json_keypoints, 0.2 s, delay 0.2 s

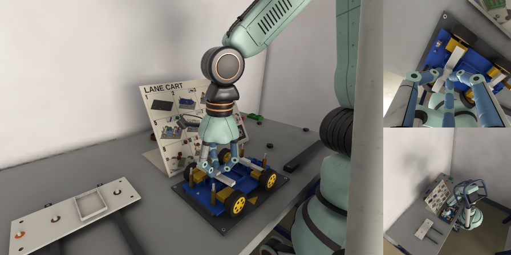R 179 236 87, 0 -1 -100, 2 -100 1, 9, tips 0 -16 145, 5 9 142, -5 9 142. Base. Camera -90 543 360, 71 -60 -37, -64 -77 0
{"arm": {"points": [179.3, 236.7, 206.6, 179.1, 250.3, 86.5, 179.8, 221.6, 86.7], "thumb": [0.0, -16.5, 145.2], "index": [5.2, 9.0, 141.8], "middle": [-4.5, 9.2, 142.4]}, "base": [0.0, 0.0, 0.000]}

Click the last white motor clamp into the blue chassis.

{"arm": {"points": [178.7, 236.7, 202.2, 178.4, 262.8, 82.2, 179.0, 210.8, 82.2], "thumb": [0.0, 16.8, 121.9], "index": [-23.2, -13.6, 111.1], "middle": [25.2, -14.3, 110.2]}, "base": [-0.1, 0.0, 0.000]}
